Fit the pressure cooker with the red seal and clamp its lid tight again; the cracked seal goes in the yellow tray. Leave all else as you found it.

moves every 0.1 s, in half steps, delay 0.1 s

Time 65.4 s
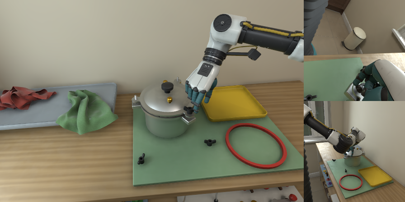C538 R533597362500600500433500426033t515513624i515579625m507544574r490540566l479539560e603542327

R500496502
R505496515
R506496528i500499500
R500494537i500500501
R488494536
R473494527i500499500
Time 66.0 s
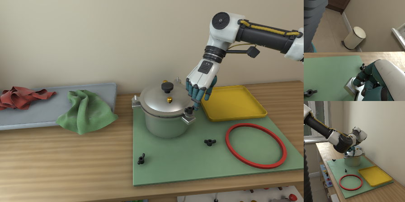C538 R534597368500600500433500426034t515513624i515581626m507544574r490540566l479539560e597543328

R463494516
R459494501
R462494487
R470496471i499502500
R482498461
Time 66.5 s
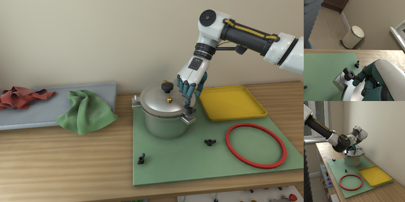C538 R526596370500600500433500426033t515513624i515578625m507544574r490540566l479539560e588548328

R496500456i499503500
R512500458i500504500
R524498466
R534496477
R538496494i501501500
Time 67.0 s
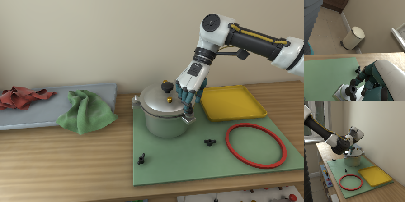C538 R527597361500600500433500426034t515513624i514582625m507544574r490540566l479539560e598546326

R537496510
R529496525i501499500
R517494533i501497500
R504494538
R490496537i500496500
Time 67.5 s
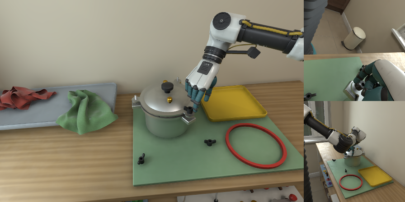C538 R534596366500600500433500426035t515513624i515583625m507544574r490540566l479539560e600542328

R475496527i500496500
R466498515i499496500
R461498501
R461498489
R469498475i499501500
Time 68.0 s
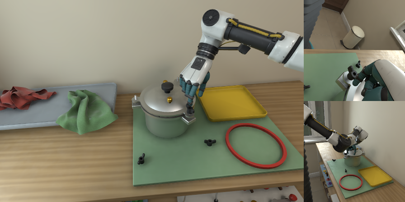C538 R528596370500600500433499426032t515513624i515577625m507544574r490540566l479539560e589547328

R477496466i499503500
R491498459
R507496461i500503500
R524494468
R524494477t500505500i500495500
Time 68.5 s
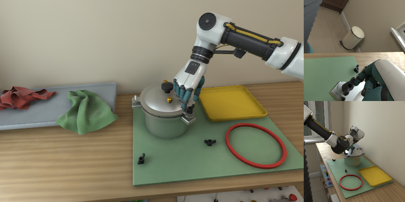C538 R525596363500600500433500426034t515513624i514580625m507544574r490540566l479539560e594547326

R498500481i500495500
R475506484t500505500i500495500
R472504488t500504500i500496500
R485500495t500503500
Rt500501500
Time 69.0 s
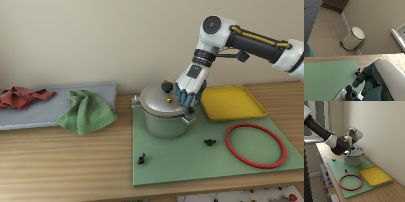C538 R523597360500600500433500426024t515519624i515573625m507544574r490540566l479539560e594549325

Rt500505499i501493499m500500498r500500499l500500498
Rt500504500i500496500m499500500r500500501l500500499
Rl499500500
Ri500499500m500500501r500500501l500500501
Rt500499500i500499500
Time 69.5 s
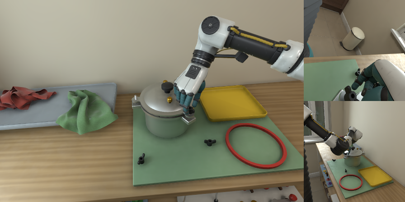C538 R523597360500600500433500426018t515523624i515569625m506543574r490540566l479539560e594549325

Rt500502500i500496500r500500499
Rt500500501i500500501
Rt500510500i500496500
Rt500507500i500494500
hold
Ri500497500
Rt500505499i501494498m500500499l500500499
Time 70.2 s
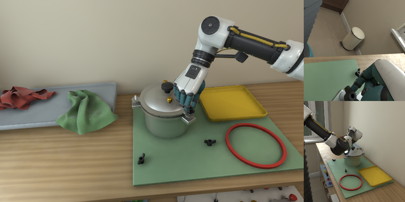C538 R523597360500600500433500426007t515531624i515563626m506543574r490540566l479539560e594549325

Rt501510497i502490496m500500497r500500498l500500497
Rt501514496i502486495r500500497
Ri502488496m500500497r500500497l501500497
Rm500500497r500500497l501501498
R500494498m500500497r500500497l501501498
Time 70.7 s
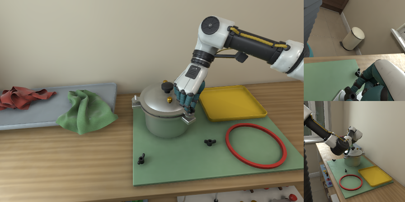C538 R523597360500600500433500426003t515533624i516560625m507544571r490540563l479539556e594549325

R500488498m500500497r500500497l500500498
R500482498m500500497r500500497l500500498
R500478500
R500474500m500500497r500501498l500501498
R498470500
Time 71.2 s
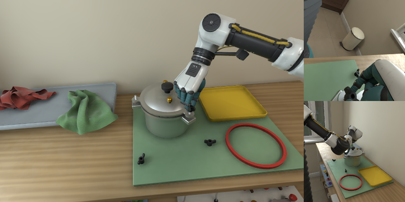C538 R524594360500600500433500426003t515534624i516561625m507544566r491540559l479540553e595548326

R498468498
Rm500501498r499501499l500501499
hold
hold
R495504476500502500500t502512496r500501499
